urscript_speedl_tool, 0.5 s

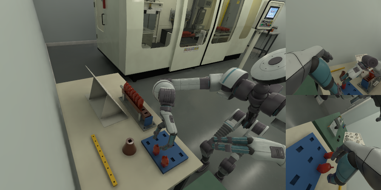R 152 656 499, -43 87 -26, 51 0 -86, 52, tips 21 22 153, 34 94 155, 9 94 154. L 368 447 352, -49 65 58, 87 39 30, 119, tips 21 14 152, 30 -130 154, 6 -130 154. Base. Camera 769, 5 58 81, 100 -9 0

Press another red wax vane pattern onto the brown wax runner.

speedl(in_tool([0.033, 0.003, 0.082, 0.00, -0.01, 0.02]), a=5) # right
rq_move(154) # right
set_thumb([0.002, 0.007, 0.000]) # right
set_index([-0.001, -0.007, 0.000]) # right
set_middle([0.000, -0.006, 0.000]) # right
speedl(in_tool([0.000, 0.000, 0.000, 0.00, 0.00, 0.00]), a=5) # left
rq_move(0) # left
set_thumb([0.000, 0.000, 0.000]) # left
set_index([0.000, 0.000, 0.000]) # left
set_middle([0.000, 0.000, 0.000]) # left
set_base([0.000, 0.000, 0.000])
